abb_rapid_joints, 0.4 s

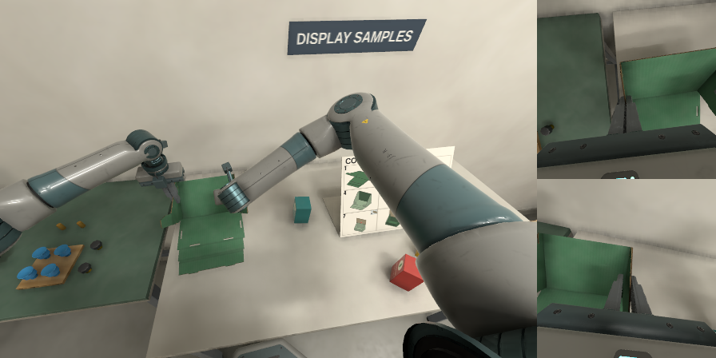R joints 91 10 -122 107 34 -74 118, 668 5 95, 70 1 -71, 1 -100 0, 17. L joints 71 37 -77 91 71 -89 53, 673 228 100, 8 0 -100, 1 -100 0, 2. Torso joints 805. Base. Head -11 45. Camera 137 -15 682, 69 -14 -71, -20 -98 0
T_ROB_R: MoveAbsJ [90.5,10.2,-121.7,107.0,34.0,-74.3,117.7], vmax, fine, tool0;
T_ROB_R: g_MoveTo 16.6;
T_ROB_L: MoveAbsJ [71.2,37.1,-77.2,91.1,70.9,-88.5,52.9], vmax, fine, tool0;
T_ROB_L: g_MoveTo 1.9;
Set_torso [804.6];
Set_base [0.0,0.0,0.0];
Set_head [-11.4,44.7];

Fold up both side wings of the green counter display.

T_ROB_R: MoveAbsJ [90.4,10.2,-121.7,107.9,33.6,-75.4,118.1], vmax, fine, tool0;
T_ROB_R: g_MoveTo 17.2;
T_ROB_L: MoveAbsJ [70.4,38.8,-77.3,95.4,67.9,-86.9,55.6], vmax, fine, tool0;
T_ROB_L: g_MoveTo 0.3;
Set_base [0.0,-0.2,0.0];
Set_head [-11.3,44.7];
